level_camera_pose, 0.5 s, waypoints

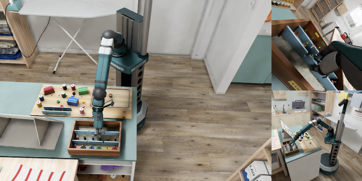R -168 1086 658, -17 98 -10, 9 -8 -99, 0, tips 16 40 124, 21 55 125, 4 54 125. Base. Camera 1133, 4 73 68, 100 -6 0
R458772414483598490509492401000t500500500i500500500m500500500 B500500500

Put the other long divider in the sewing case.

R458774414484598491509493401000t501516494i499489496m501495498
